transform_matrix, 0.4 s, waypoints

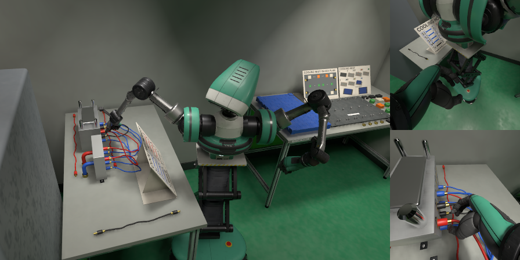R -291 -710 978, 0 -49 -87, -97 22 -13, 29, tips 15 25 124, 23 68 125, 7 69 125, -10 40 65, -22 40 58. L 253 291 1143, -35 20 -92, 32 94 9, 29, tips 15 -25 124, 24 -69 125, 7 -68 125, -10 -40 66, -21 -39 60. Base. Camera 1317 -335 2093, -82 10 -56, 7 99 8
right matrix: -0.260 -0.966 0.005 -0.291 -0.844 0.225 -0.487 -0.710 0.469 -0.130 -0.874 0.978; gripper: 0.029; thumb: 0.015 0.025 0.124; index: 0.023 0.068 0.125; middle: 0.007 0.069 0.125; ring: -0.010 0.040 0.065; little: -0.022 0.040 0.058
left matrix: -0.880 0.324 -0.348 0.253 0.266 0.942 0.203 0.291 0.393 0.086 -0.915 1.143; gripper: 0.029; thumb: 0.015 -0.025 0.124; index: 0.024 -0.069 0.125; middle: 0.007 -0.068 0.125; ring: -0.010 -0.040 0.066; little: -0.021 -0.039 0.060
base: 0.000 0.000 0.000

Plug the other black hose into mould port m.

right matrix: -0.257 -0.966 0.015 -0.285 -0.848 0.217 -0.484 -0.701 0.465 -0.137 -0.875 1.077; index: 0.024 0.068 0.125; middle: 0.006 0.068 0.125; ring: -0.010 0.040 0.066; little: -0.021 0.040 0.060
left matrix: -0.880 0.324 -0.348 0.254 0.266 0.942 0.203 0.291 0.394 0.086 -0.915 1.143; middle: 0.007 -0.069 0.125; little: -0.021 -0.040 0.059
